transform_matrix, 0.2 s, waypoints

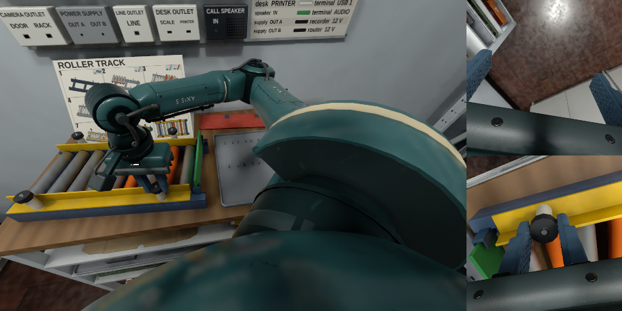R 362 -162 104, 0 0 -100, 80 60 0, 29. L 433 340 257, 0 0 -100, 0 100 0, 110. Base. Head -56 45. Camera 75 -67 450, 40 -58 -71, -83 -56 0
right matrix: -0.600 0.800 0.003 0.362 0.800 0.600 -0.002 -0.162 -0.003 0.001 -1.000 0.104; gripper: 0.029
left matrix: -1.000 0.002 0.001 0.433 0.002 1.000 -0.001 0.340 -0.001 -0.001 -1.000 0.257; gripper: 0.110
base: 0.000 0.000 0.000
head: -0.971 0.786

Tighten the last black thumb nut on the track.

right matrix: -0.171 0.985 0.001 0.362 0.985 0.171 -0.003 -0.162 -0.003 0.001 -1.000 0.104; gripper: 0.016
head: -0.968 0.786
